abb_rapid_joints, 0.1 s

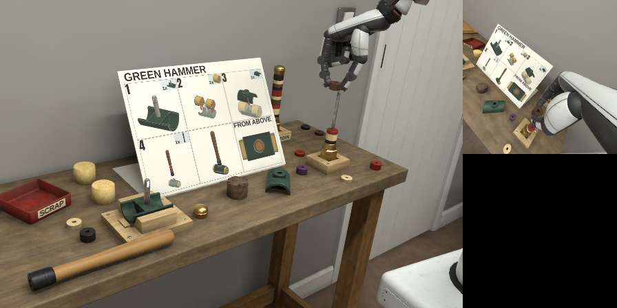R joints 10 -3 101 14 71 -65, 574 43 248, -8 16 -98, 89 46 0, 11, tips 21 43 176, 22 88 178, 9 64 89, -14 61 80, -31 59 72. Torso joints 430. Base. Camera -366 848 561, 80 -44 -41, -45 -89 7
MoveAbsJ [10.3,-3.1,100.6,13.7,71.3,-64.8], vmax, fine, tool0;
g_MoveTo 11.3;
Set_thumb [21.4,43.4,176.3];
Set_index [21.8,87.7,177.6];
Set_middle [9.4,64.2,88.9];
Set_ring [-14.2,61.2,79.8];
Set_little [-30.9,59.4,72.4];
Set_torso [430.0];
Set_base [0.0,0.0,0.0];

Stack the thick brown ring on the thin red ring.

MoveAbsJ [12.3,-1.3,98.8,13.3,71.5,-65.3], vmax, fine, tool0;
g_MoveTo 0.0;
Set_thumb [22.4,51.8,174.3];
Set_index [22.9,79.4,175.4];
Set_middle [9.3,64.2,88.8];
Set_ring [-14.4,61.7,79.4];
Set_little [-30.1,58.8,72.5];
Set_base [-0.1,-0.3,0.0];
